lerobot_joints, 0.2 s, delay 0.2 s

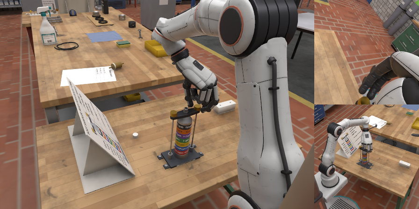R joints 1 20 92 -64 117 100, 532 -114 249, 0 1 -100, -72 -69 0, 31, tips 21 40 176, 34 92 178, 9 92 178, -14 57 94, -30 55 85. Torso joints 505. Base. Camera -100 295 725, 78 -30 -55, -34 -94 3
{"j1.pos": 0.8, "j2.pos": 20.2, "j3.pos": 92.5, "j4.pos": -63.9, "j5.pos": 116.7, "j6.pos": 100.1, "grip.pos": 23, "thumb_x.pos": 21.4, "thumb_y.pos": 39.8, "thumb_z.pos": 176.3, "index_x.pos": 33.6, "index_y.pos": 92.5, "index_z.pos": 177.9, "middle_x.pos": 8.6, "middle_y.pos": 92.3, "middle_z.pos": 177.6, "ring_x.pos": -14.3, "ring_y.pos": 56.9, "ring_z.pos": 93.8, "little_x.pos": -30.4, "little_y.pos": 54.9, "little_z.pos": 84.8, "t1.pos": 505.0, "forward.pos": 0.0, "left.pos": 0.0, "turn_left.pos": 0.0}

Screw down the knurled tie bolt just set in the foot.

{"j1.pos": 0.8, "j2.pos": 20.2, "j3.pos": 92.5, "j4.pos": -63.9, "j5.pos": 116.7, "j6.pos": 100.1, "grip.pos": 16, "thumb_x.pos": 21.5, "thumb_y.pos": 45.2, "thumb_z.pos": 176.3, "index_x.pos": 33.6, "index_y.pos": 86.2, "index_z.pos": 178.0, "middle_x.pos": 8.6, "middle_y.pos": 86.3, "middle_z.pos": 177.7, "ring_x.pos": -14.2, "ring_y.pos": 57.0, "ring_z.pos": 94.3, "little_x.pos": -30.2, "little_y.pos": 55.0, "little_z.pos": 85.0, "t1.pos": 505.0, "forward.pos": 0.0, "left.pos": 0.0, "turn_left.pos": 0.0}
